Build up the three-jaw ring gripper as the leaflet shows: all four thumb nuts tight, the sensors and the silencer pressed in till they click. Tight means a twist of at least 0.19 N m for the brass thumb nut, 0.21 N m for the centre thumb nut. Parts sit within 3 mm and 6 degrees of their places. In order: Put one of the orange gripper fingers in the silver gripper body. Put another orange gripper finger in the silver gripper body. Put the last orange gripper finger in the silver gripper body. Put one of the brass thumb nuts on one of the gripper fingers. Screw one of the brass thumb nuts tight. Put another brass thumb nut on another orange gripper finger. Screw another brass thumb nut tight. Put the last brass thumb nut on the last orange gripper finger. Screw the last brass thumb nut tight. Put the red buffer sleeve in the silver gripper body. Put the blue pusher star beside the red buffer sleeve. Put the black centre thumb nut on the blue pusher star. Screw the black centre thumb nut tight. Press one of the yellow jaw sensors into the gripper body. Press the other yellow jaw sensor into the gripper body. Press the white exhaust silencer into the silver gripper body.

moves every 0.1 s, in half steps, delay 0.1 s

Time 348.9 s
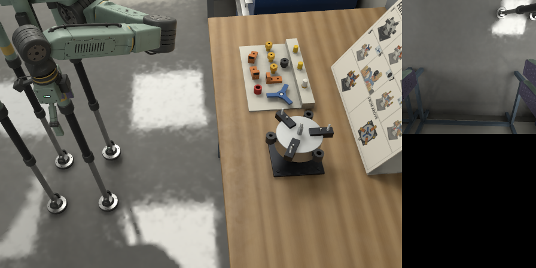C552 R397718439500600500491500600120e461693492

hold
B501499500
B502495500
B504490500
B507485499
B509481499
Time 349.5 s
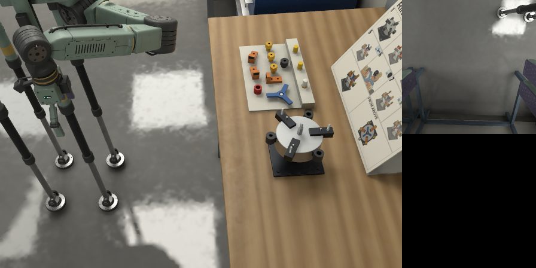C552 R397718438500600500491500600120e462693490

B511477499
B513472500
B515468499
B517464499
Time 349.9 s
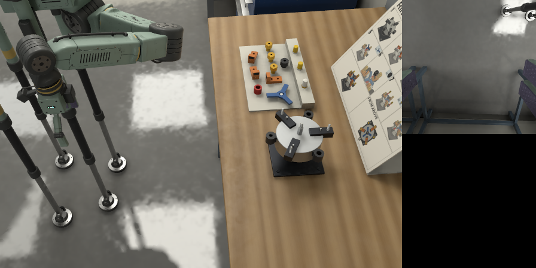C552 R402718429500600500491500600120e467693481

B518462499
B520458499
B520457498
B521455498
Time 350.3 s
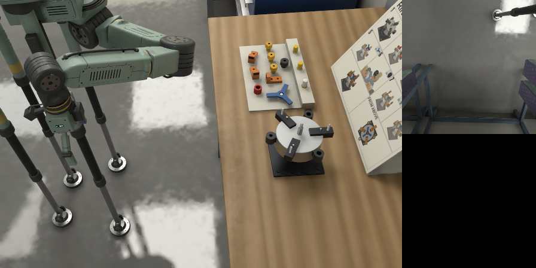C552 R411718414500600500491500600120e475693466

B521454499
B522454499
B522454499
B521455498
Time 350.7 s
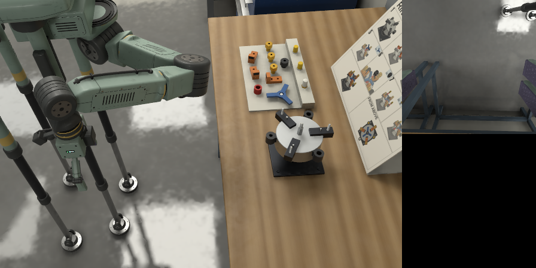C552 R421718395500600500492500600120e485693447

B521455498
B520458499
B519459499
B518462499
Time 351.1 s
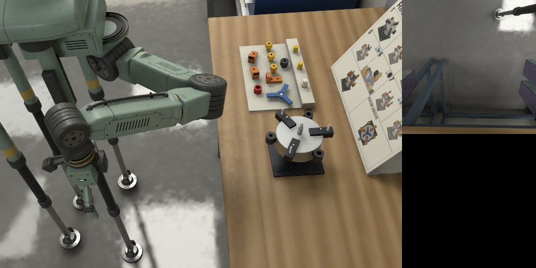C552 R430718378500600500492500600120e495693429

B516465499
B515469499
B513473499
B511477499
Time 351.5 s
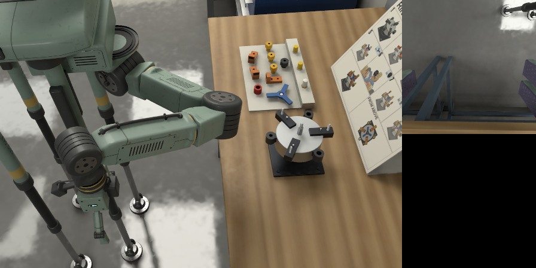C552 R438718363500600500493500600120e503693415

B509481500
B506486500
B504491500
hold
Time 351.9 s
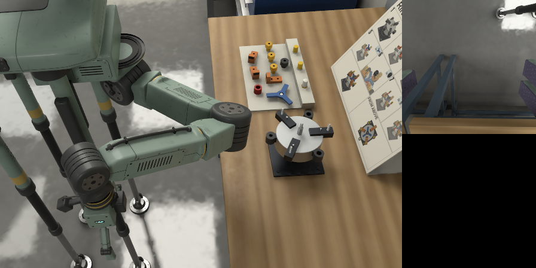C552 R442718356500600500493500600120e507693407

hold
hold
hold
hold
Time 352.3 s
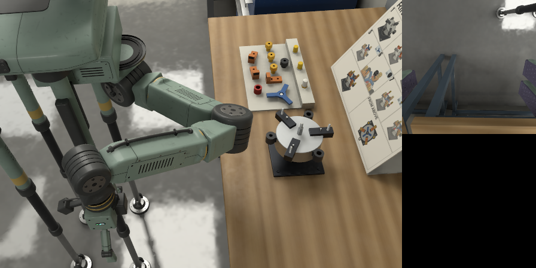C552 R442718355500600500493500600120e508693406

R508500514500500500460e513488519
R519500530500500500460e525470541
R533500553500504500460e540446577
R542500571500508500460e546434602
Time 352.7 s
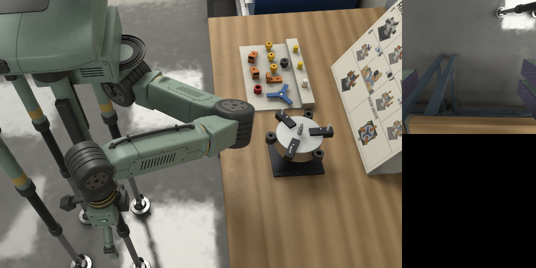C552 R444718358500600500493500600114e510691410

R549500585500518500460e547440619
R556502594502526500460e545470618
R559502599502530500460e542486624
R557500598502530502460e537510617
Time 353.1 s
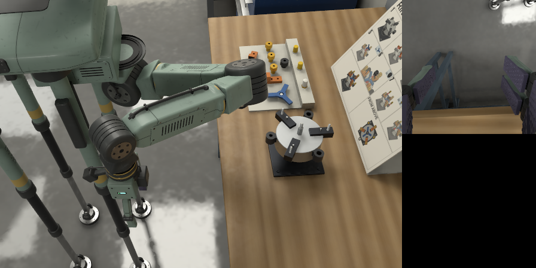C552 R453719374501600499504501600079e519680433

R555500596502530500465e530512620
R557502596502530500500e521514626
R559500599502530498500e507500644
R559500599502530500500e492498651
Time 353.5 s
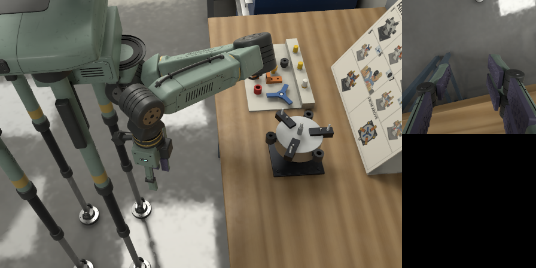C552 R465719394500600499525501597042e525682458

R559500599502530500500e481504653
R558502601502530500500e466508656
R557502596502530498500e451506654
R557500596502532498500e435506651
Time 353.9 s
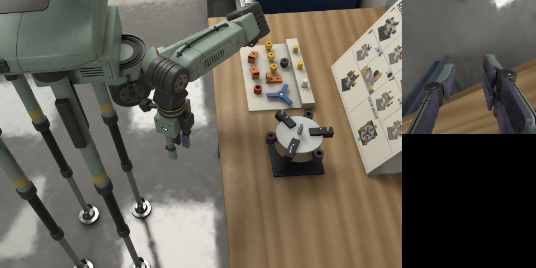C552 R476719415500600499545501589035e521683490

R559500599502532498500e420508646
R557500598502530500500e412516634
R557502598502530500500e400514620
R559500599500530500500e390512609
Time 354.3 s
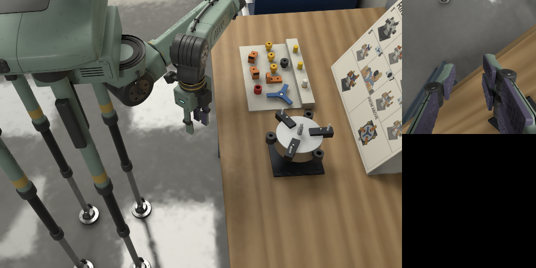C552 R487720435500600500563501577035e505686519

R557500596500530498500e389508591
R559500597500530498500e388504577
R559500599502530498500e391496561
R559500599502530498500e398490546
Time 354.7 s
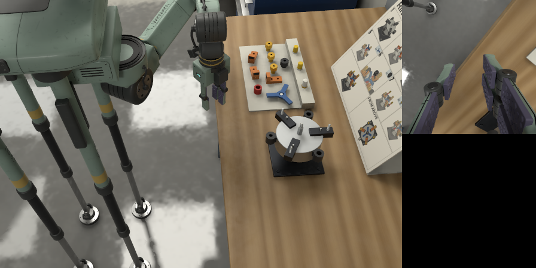C552 R499720455499600499578501562035e482688539

R559500599502530498500e402482534
R561502599500530498500e408474523
R559500599500530498500e418468513
R559500599502530498500e438472507
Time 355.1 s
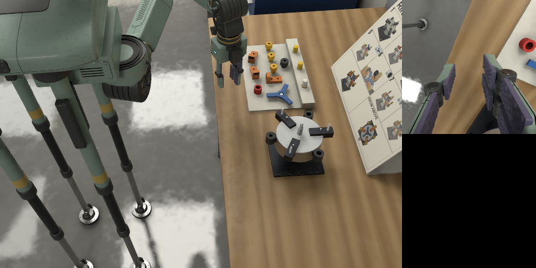C552 R510720475499600499590501544035e461686547

R559500599502530498500e453476501
R559502597500530498500e473496503
R556506592500526498500e489512506
R550512583502520498500e492498500
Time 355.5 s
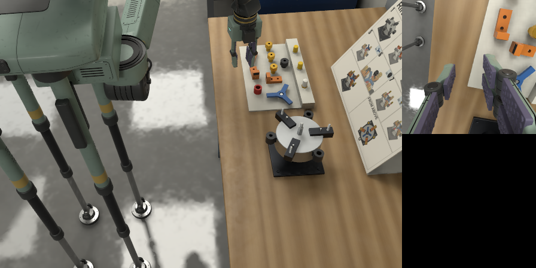C552 R521720495499600499597501524035e451682547

R536522558502512498500e490492500
R520528532e494500501
R510522512
hold
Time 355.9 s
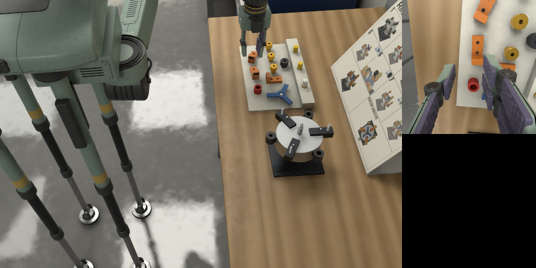C552 R528724508499600499599501514035e450682548

hold
hold
R508508501
R514518503
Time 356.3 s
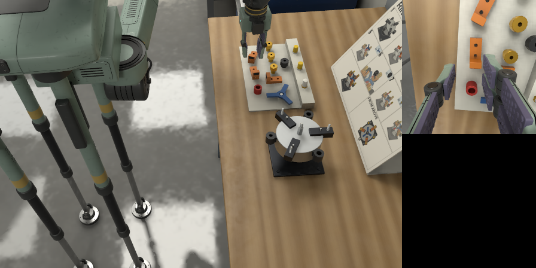C552 R529726508500600500599500514035e450683548

R516532503500502500500
R513540505500504498500
R507540503
R502532500
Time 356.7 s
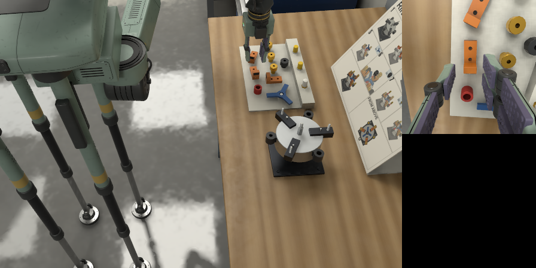C552 R531731509500600500599500513035e452686549

R500518500e500502500
hold
hold
hold
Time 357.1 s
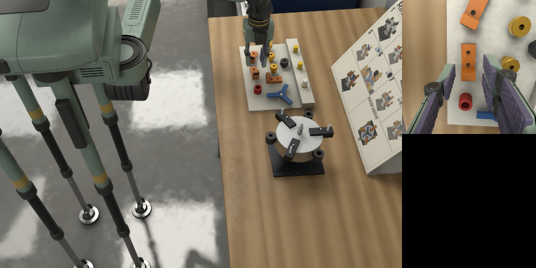C552 R532736509500600500599500513035e452688549

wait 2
R500514500
R500528500
R500540500
R498542500
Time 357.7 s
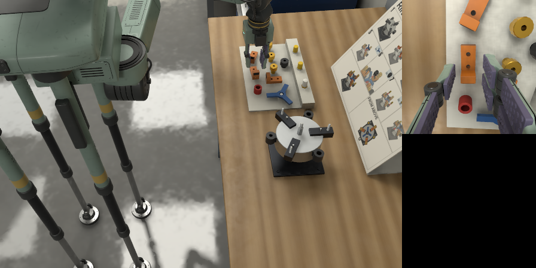C552 R532738509500600500599500513035e452689550

R500538500
R500530500e500510502
R500516500
hold
